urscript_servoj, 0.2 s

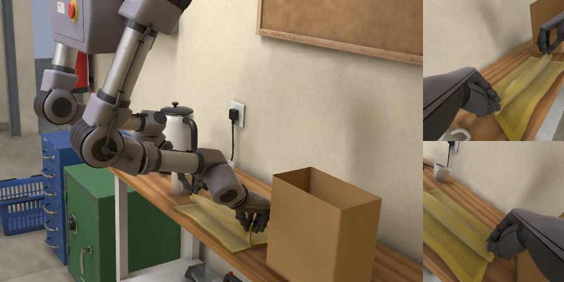R joints -28 -6 105 25 -32 -29, 324 -180 809, 19 18 -97, 96 17 22, 0, tips 14 39 124, 21 51 126, 5 52 126, -11 47 121, -28 48 110. L joints -24 -8 103 40 -48 -45, 319 99 808, 7 -36 -93, -89 40 -22, 0, tips 14 -38 125, 21 -53 126, 5 -51 127, -11 -47 122, -28 -49 110. Torso joints 595. Base. Camera -499 -1235 1453, 52 80 -30, 84 -54 4
servoj([-0.4941, -0.1027, 1.8369, 0.4311, -0.5563, -0.5076]) # right
rq_move(255) # right
set_thumb([0.014, 0.039, 0.124]) # right
set_index([0.021, 0.051, 0.126]) # right
set_middle([0.005, 0.052, 0.126]) # right
set_ring([-0.011, 0.047, 0.121]) # right
set_little([-0.028, 0.048, 0.110]) # right
servoj([-0.4104, -0.1389, 1.8029, 0.7001, -0.8335, -0.7816]) # left
rq_move(255) # left
set_thumb([0.014, -0.038, 0.125]) # left
set_index([0.021, -0.053, 0.126]) # left
set_middle([0.005, -0.051, 0.127]) # left
set_ring([-0.011, -0.047, 0.122]) # left
set_little([-0.028, -0.049, 0.110]) # left
set_torso([0.595])
set_base([0.000, 0.000, 0.0000])

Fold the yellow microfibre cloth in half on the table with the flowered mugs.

servoj([-0.4928, -0.0835, 1.7678, 0.5318, -0.4721, -0.5951]) # right
set_thumb([0.021, 0.080, 0.099]) # right
set_index([0.019, 0.025, 0.112]) # right
set_middle([0.005, 0.038, 0.118]) # right
set_ring([-0.010, 0.047, 0.122]) # right
set_little([-0.029, 0.048, 0.110]) # right
servoj([-0.4200, -0.1313, 1.7370, 0.7710, -0.7341, -0.8673]) # left
set_thumb([0.017, -0.062, 0.116]) # left
set_index([0.020, -0.036, 0.119]) # left
set_middle([0.005, -0.041, 0.122]) # left
set_base([0.000, 0.000, 0.0002])
